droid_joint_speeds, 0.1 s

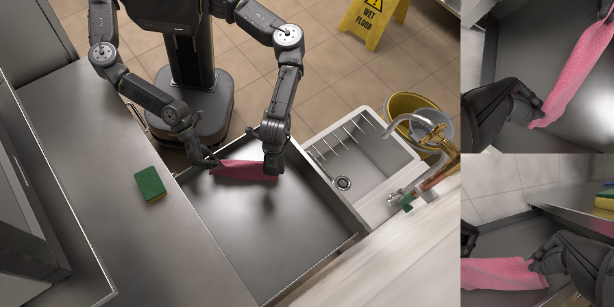R joints 83 -12 -92 56 -131 35 -74, 593 283 99, -1 75 -66, 100 0 -2, 0, tips 13 32 106, 19 41 105, 7 41 107, -8 36 47, -18 35 43. L joints 106 56 -113 65 92 -75 4, 565 464 96, -44 17 -88, -90 -2 44, 0, tips 10 -32 105, 20 -39 105, 3 -42 107, -8 -36 47, -18 -35 43. Torso joints 517. Camera 1042 416 1141, -42 -8 -90, -18 98 0

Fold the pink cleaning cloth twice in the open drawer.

[0.00, -0.02, 0.00, -0.06, 0.01, 0.01, 0.00, 1.00, 0.000, 0.000, 0.000, 0.000, 0.000, 0.000, 0.000, 0.000, 0.000, 0.000, 0.000, 0.000, 0.000, 0.000, 0.000, -0.06, -0.11, 0.03, -0.19, 0.05, 0.01, -0.13, 1.00, 0.000, 0.000, 0.000, 0.000, 0.000, 0.000, 0.000, 0.000, 0.000, 0.000, 0.000, 0.000, 0.000, 0.000, 0.000, 0.000]
